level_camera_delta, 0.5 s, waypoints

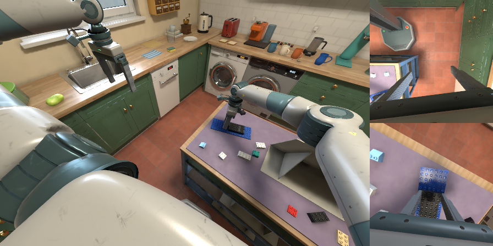R 268 623 505, -1 100 -1, 35 1 94, 62. L -288 326 495, 0 100 0, -86 0 51, 128. Base. Camera 1530, 0 78 63, 100 0 0

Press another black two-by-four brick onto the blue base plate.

R504502497500500500490 L500500500500500500500 B500500500
